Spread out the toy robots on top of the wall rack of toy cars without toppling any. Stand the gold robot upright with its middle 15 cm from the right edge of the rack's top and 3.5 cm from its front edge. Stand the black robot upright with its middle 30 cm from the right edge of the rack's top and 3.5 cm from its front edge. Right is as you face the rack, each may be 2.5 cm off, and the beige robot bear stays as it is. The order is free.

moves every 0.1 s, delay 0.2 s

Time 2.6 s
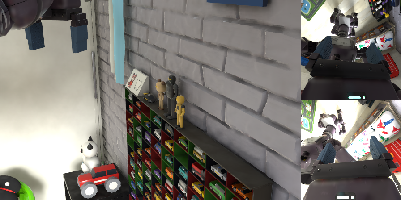C519 R449531426500600500592500461094e428528353 L368544478500600500592500462094e304538520

hold
R502502503501501499500e505503500
R506506507502502498500e514508501
R511510511504503496500e521513503
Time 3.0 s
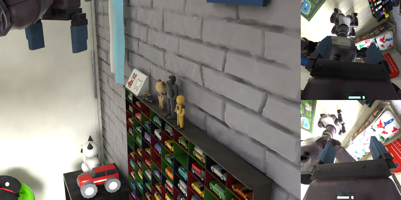C519 R449531426500600500592500461094e428528353 L368544478500600500592500462094e304538520

R514513515505505495495e523515504
R516515518506506494500e520513504
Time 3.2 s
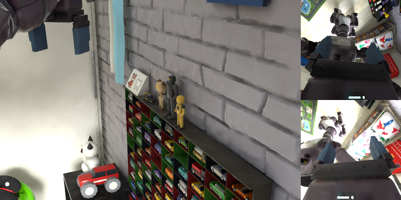C519 R451533428502600502591499459094e430529354 L368544478500600500592500462094e304538520

R517516521507506493493
R519518523508507492500
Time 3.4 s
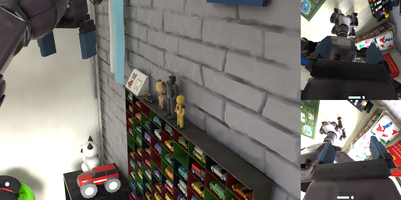C519 R454536431506600506590497456094e435532354 L368544478500600500592500462094e304538520

R521520526508508492497
R523522529509508491500
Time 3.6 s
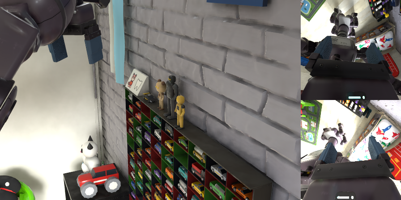C519 R459541437514598512586494450087e439535356 L368544477500600500592500462094e304538520

R526524530510509490500e520513509
R527525531510509490500e522515510
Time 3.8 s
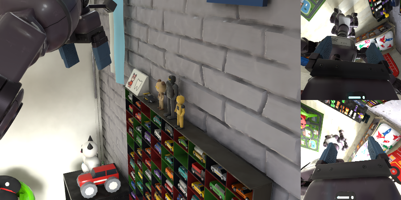C519 R464545443521596517583492444084e441535357 L368544478500600500592500462094e304538520

R528525532511509490495
R528525532511510490500
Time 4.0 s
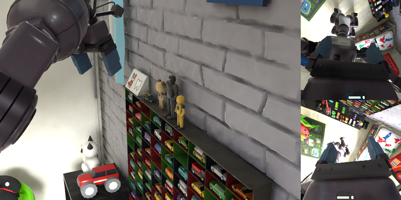C519 R470551450529593522578490438084e446539359 L368544478500600500592500462094e304538520

R527524532511510489497
R528524532510510489500
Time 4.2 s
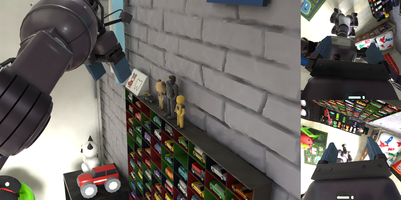C519 R476556457538589527572490432079e449540362 L368544478500600500592500462094e304538520

R528524530510510489497
R527524529511509489500
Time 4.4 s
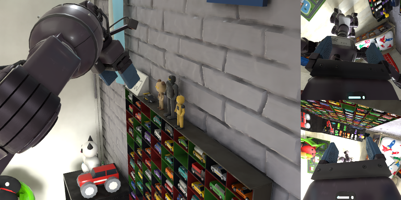C519 R482561464547583530566490426076e451540365 L368544478500600500592500462094e304538520

R525522529511509490500
R524521527510509490500e507498523
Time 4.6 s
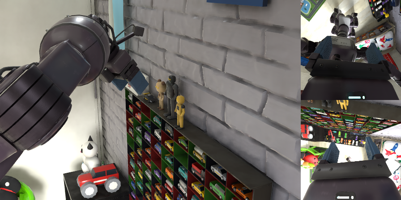C519 R488566470555576533560491420073e454541369 L368544478500600500592500462094e304538520

R524520526509509490496e502493525
R522519525509508491500e499491526
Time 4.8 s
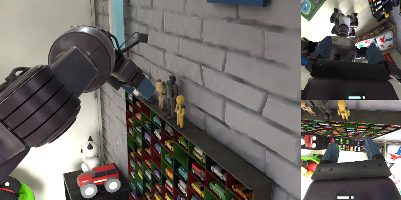C519 R493571476563570534554493416073e455541374 L368544478500600500592500462094e304538520

R521518523508507492500
R518516520507506493500
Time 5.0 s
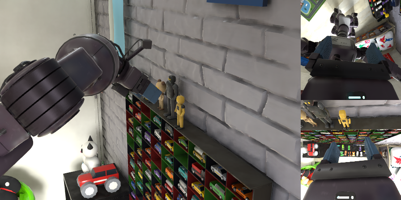C519 R498575481569563534548495412069e455539380 L368544478500600500592500462094e304538520

R515515517506506493497
R512512515506505494500
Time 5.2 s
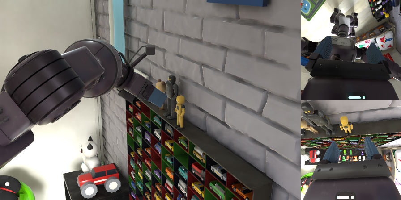C519 R501578485573559534544496410069e455538383 L368544478500600500592500462094e304538520

R510509513505504496500
R507506508503502497500e503503511
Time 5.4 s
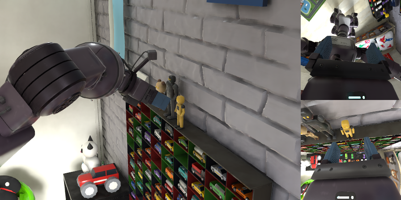C519 R505581489578553533540499408066e454536391 L368544478500600500592500462094e304538520

Re504504503
R501501500
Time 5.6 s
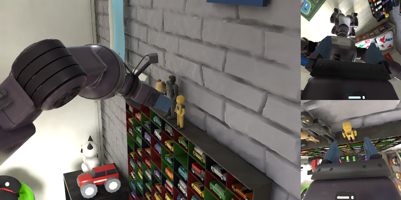C519 R506583491580551533538500407066e454536393 L368544478500600500592500462094e304538520

hold
hold
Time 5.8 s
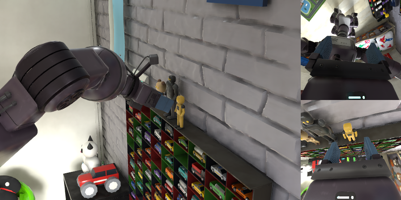C519 R507583491580550533538501407066e455537394 L368544478500600500592500462094e304538520

R502501501
R504502501
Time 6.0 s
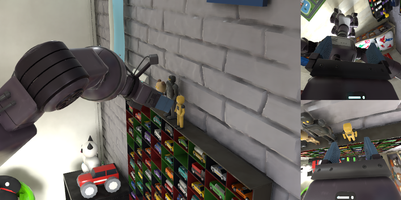C519 R507583492580550533538500407066e455537394 L368544478500600500592500462094e304538520

R507505503
R510508505
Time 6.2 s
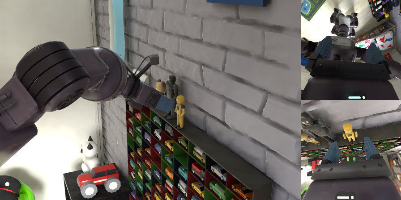C519 R507583492580550533538500407066e455537394 L368544478500600500592500462094e304538520

R512509506e504506509
R513510506e507510507
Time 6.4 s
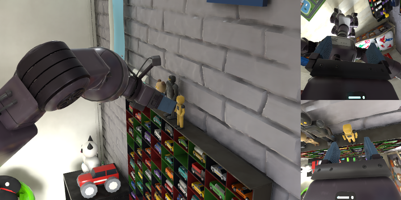C519 R510585493580550533538500407066e455537396 L368544478500600500592500462094e304538520

R514510505e507510508
R514510506e503505511
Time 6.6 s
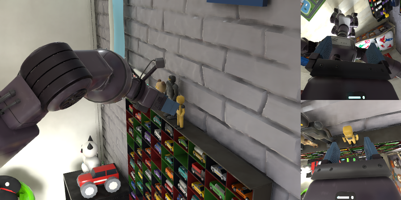C519 R512587494580550533538500407066e456539398 L368544478500600500592500462094e304538520

R513509507e500501513
R512508507e501503512
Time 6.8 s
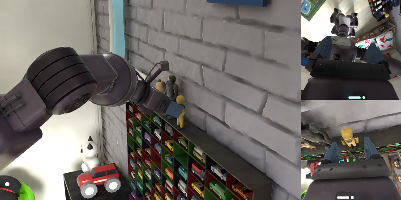C519 R515590495580550533538500407066e457540400 L368544478500600500592500462094e304538520

R510507505e502504509
R509507503e503505506
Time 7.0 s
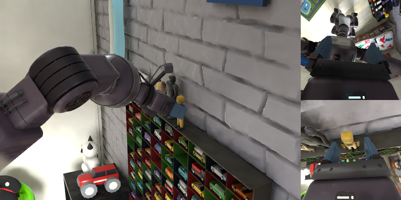C519 R518591497580550533538500407066e457541403 L368544478500600500592500462094e304538520

R506503502e502503503
R501501501e502503501
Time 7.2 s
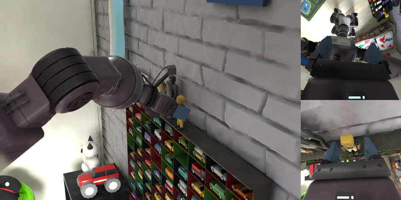C519 R520593498580550533538500407066e458542404 L368544478500600500592500462094e304538520

hold
hold
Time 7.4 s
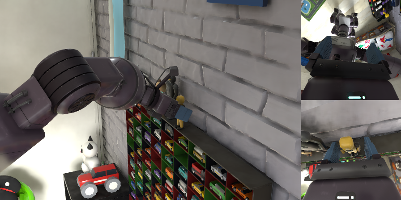C519 R521593498580550533538500407066e458542404 L368544478500600500592500462094e304538520

R501500500500500500497
hold
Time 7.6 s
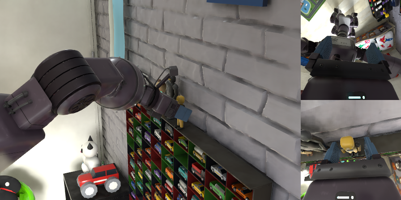C519 R520593498580550533538500407066e458542404 L368544478500600500592500462094e304538520

hold
R500500500500500500497
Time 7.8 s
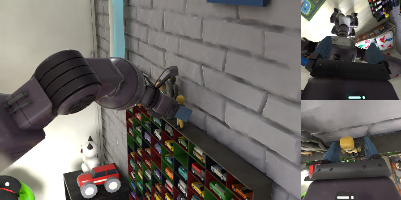C519 R521593498580550533538500407064e458542404 L368544478500600500592500462094e304538520

hold
R500500500500500500497
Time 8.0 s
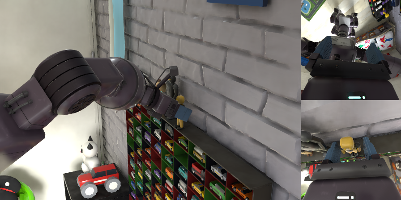C519 R521593498580550533538500407061e458542404 L368544478500600500592500462094e304538520

hold
R500500500500500500497
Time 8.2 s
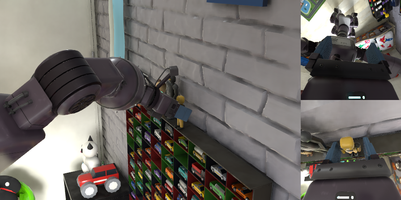C519 R521593498580550533538500407058e458542404 L368544478500600500592500462094e304538520

hold
R500500500500500500497
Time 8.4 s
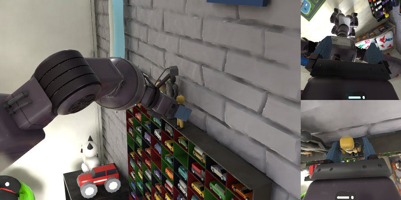C519 R521593498580550533538500407055e458542404 L368544478500600500592500462094e304538520

hold
R500500500500500500497
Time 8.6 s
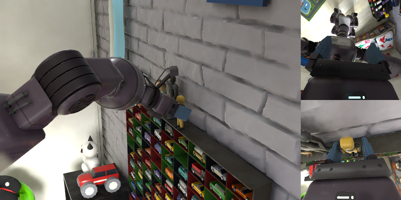C519 R521593498580550533538500407052e458542404 L368544478500600500592500462094e304538520

hold
R500500500500500500497
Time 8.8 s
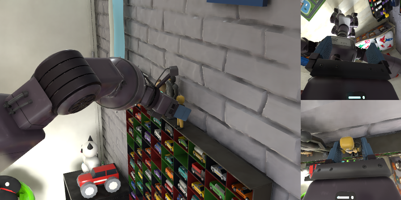C519 R521593498580550533538500407049e458542404 L368544478500600500592500462094e304538520

hold
hold
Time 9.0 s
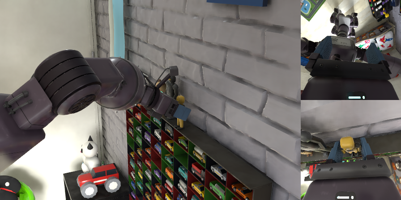C519 R521593498580550533538500407047e458542404 L368544478500600500592500462094e304538520

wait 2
R500497499500500500497
R500493498
R503490494
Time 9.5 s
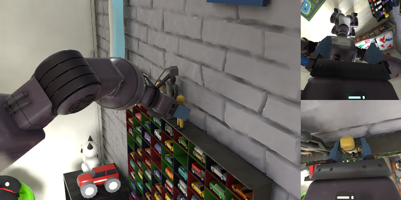C519 R521593498580550533538500407047e458542404 L368544478500600500592500462094e304538520

R507489488
R511491482
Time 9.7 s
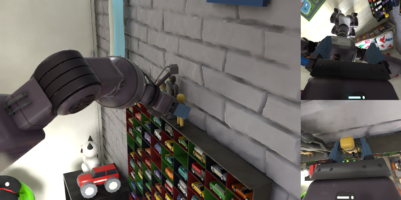C519 R521591497580550533538500408047e458542403 L368544478500600500592500462094e304538520

R512494477
R514497474
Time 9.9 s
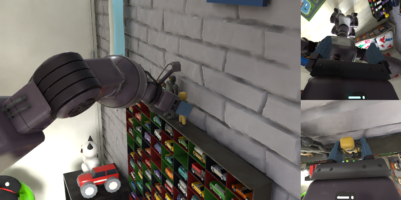C519 R523588493580550533538500407047e460543398 L368544478500600500592500462094e304538520

R516498472
R518499470
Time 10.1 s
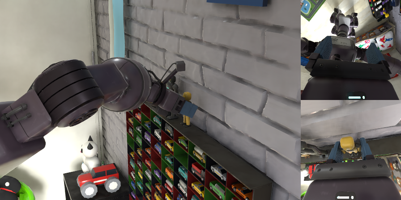C519 R525588489580550533538500407047e461545395 L368544478500600500592500462094e304538520

R519500467
R518502468
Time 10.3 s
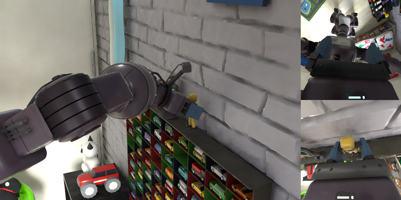C519 R530587481580550533538500408047e465552385 L368544478500600500592500462094e304538520

R517503469e518565469
R516503469e513563476
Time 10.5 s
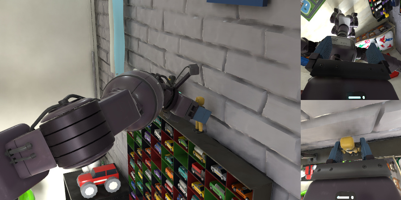C519 R534587474580550533538501408047e469563377 L368544478500600500592500462094e304538520

R516503469
R514503471
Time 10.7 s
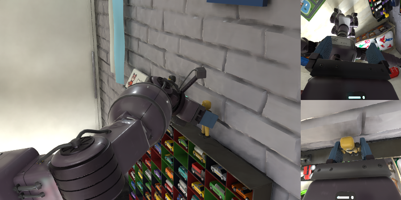C519 R537588468580550533538501408047e472578371 L368544478500600500592500462094e304538520

R513503474
R511504477
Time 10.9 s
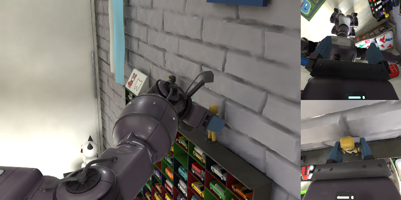C519 R540589463580550533538501408047e472583369 L368544478500600500592500462094e304538520

R509505481
R507504486
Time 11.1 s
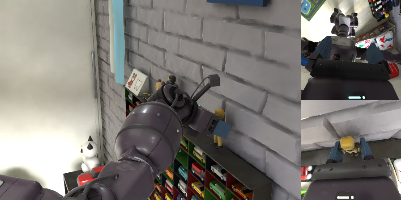C519 R542590457580550533538501408047e472589366 L368544478500600500592500462094e304538520

R504503491
hold
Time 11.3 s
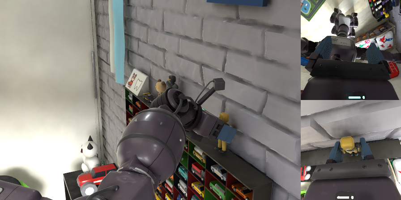C519 R544591453580550533538500408047e471594363 L368544478500600500592500462094e304538520

hold
R500499500
